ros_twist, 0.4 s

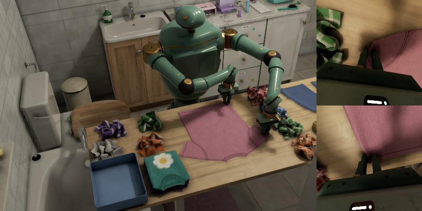R 318 144 14, 0 -5 -100, -1 -100 5, 16. L 632 223 14, 0 -6 -100, -1 -100 6, 15. Base. Camera 1745 -585 1243, -77 17 -62, 26 96 -7

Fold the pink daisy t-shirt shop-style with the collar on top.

right_twist: {linear: {x: 0.001, y: 0.000, z: 0.001}, angular: {x: 0.00, y: 0.00, z: 0.00}}
right_gripper: {position: 0.010}
left_twist: {linear: {x: 0.001, y: 0.000, z: -0.002}, angular: {x: 0.00, y: 0.02, z: 0.00}}
left_gripper: {position: 0.009}
cmd_vel: {linear: {x: 0.000, y: 0.000}, angular: {z: 0.000}}
